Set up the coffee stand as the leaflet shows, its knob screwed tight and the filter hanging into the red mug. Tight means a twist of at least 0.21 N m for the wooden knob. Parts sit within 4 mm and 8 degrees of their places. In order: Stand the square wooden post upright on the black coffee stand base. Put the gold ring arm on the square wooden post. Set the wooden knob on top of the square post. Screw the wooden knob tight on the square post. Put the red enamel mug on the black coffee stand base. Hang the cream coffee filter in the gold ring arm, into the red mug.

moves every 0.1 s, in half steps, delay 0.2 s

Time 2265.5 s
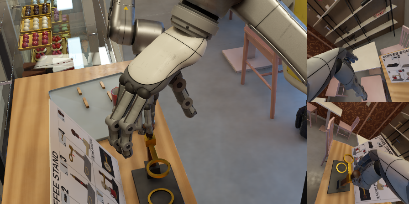C536 R483680471500600500473500404022t515531634i526569635m507569635r489543566e485583568 L491603375500600500583500556104t509510633i525388635m507387635r489387631e575600347

Rt500501500i499500500m500499500r500500502
Rt500499500i500500499m500501500
Ri500501500
Rt500499500i500501500m500501500
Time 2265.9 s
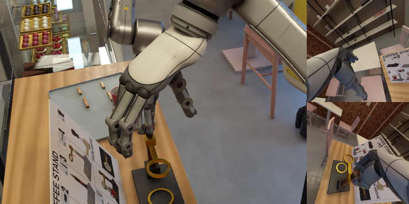C536 R483680471500600500473500404024t515530634i525570636m507570635r489544565e485583568 L491603375500600500583500556104t509510633i525388635m507387635r489387631e575600347

Ri500502500m500501500
Rt499496499i500505500m500505500
Rt499495499i500505500m500505500r500500503
Rt499497500i500504500r500500504
Rr500500504
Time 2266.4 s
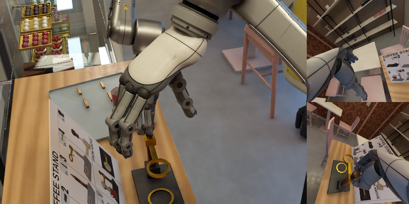C536 R483680471500600500473500404033t515526634i526575635m507575635r489544566e485583568 L491603374500600500583500556104t509510633i525388635m507387635r489387631e575600347

Rr500500503
hold
hold
hold
Rt501504500i500497500m500497500
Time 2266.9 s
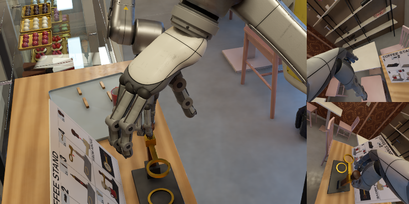C536 R483680471500600500473500404036t514525634i526576635m507576635r489544571e485583568 L491603374500600500583500556104t509510633i525388635m507387635r489387631e575600347

Rt501506500i500495500m500496500
Rm500496500
Rt501505500i500495500m500496500
Rt500502499i500499500m500499500
Rt501509498i499497499m500497499r500500498
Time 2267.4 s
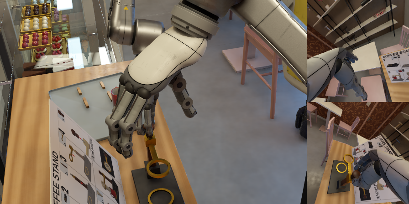C536 R483680471500600500473500404027t515529634i526572635m507572635r489544571e485583568 L491603375500600500583500556104t509510633i525388635m507387635r489387631e575600347

Rt501518495i499493498m500493497r500500497
Rt502523493i498490497m499490496r500500497
Rt502522492r500500497
Rt502522493i499489497m499490497r500500497
Rt502521493i499489497r500500497
Rt501521494r500500497
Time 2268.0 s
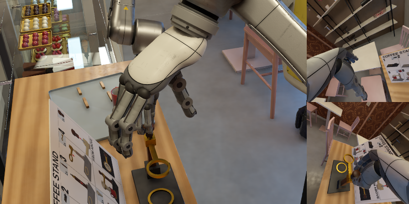C536 R483680471500600500473500404022t516532634i525570635m506570634r489544568e485583568 L491603375500600500583500556104t509510633i525388635m507387635r489387631e575600347

Rt501520494m500491497r500501497
Rt500510498i499495499m500496499r500500499
Rt500501500i500501500m500501500r500500502
Rt500500499
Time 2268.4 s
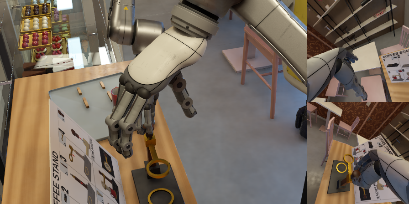C536 R483680471500600500473500404021t515532634i526569635m506569635r489544564e485583568 L491603375500600500583500556104t509510633i525388635m507387635r489387631e575600347

Rt500500499i500501500m500501500
Ri500501500m500501500
Rt500499500i500501500m500501500
Rt499496500i500505500m500505500
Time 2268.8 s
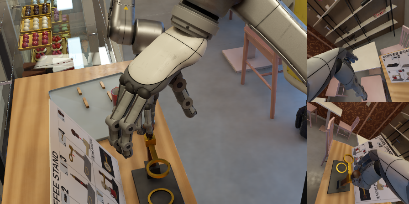C536 R483680471500600500473500404026t515529634i526571635m506571635r489544566e485583568 L491603374500600500583500556104t509510633i525388635m507387635r489387631e575600347

Rt499495500r500499503
Ri500504500m501504500r500499504
Rr500500504
Rr500500503
hold
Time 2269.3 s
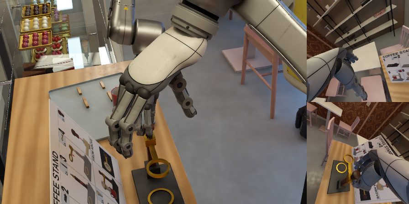C536 R483680471500600500473500404035t514525634i526576635m506576635r489543569e485583568 L491603374500600500583500556104t509510633i525388635m507387635r489387631e575600347

Rr500500501
hold
Rt500503500i500497500m500497500
Rt501504500i500496500m500495500
Ri500496500
Rt500503500i500496500m500495500
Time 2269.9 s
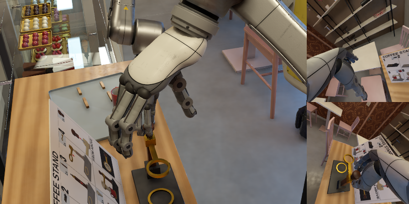C536 R483680471500600500473500404033t514526634i526575635m507575635r489543571e485583568 L491603374500600500583500556104t509510633i525388635m507387635r489387631e575600347

Rt500503500i500496500
hold
Ri500499500
Rt500508498i499497499m500496498r500501498
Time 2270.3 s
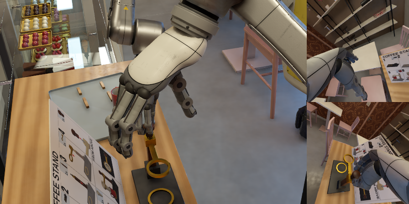C536 R483680471500600500473500404025t515529634i526569635m507570635r489544571e485583568 L491603374500600500583500556104t509510633i525388635m507387635r489387631e575600347

Rt501515496i499494498m500493497r500500497
Rt501516496i499493498m499492497r500500497
Rt501517496i499492498m499491497r500500497
Rt500508498i499496499m500495499r500500499
Rt500499500i499500500m501500500r500500502
Rt500499500i500501500m501501500
Rt500499500i500501500m500502500
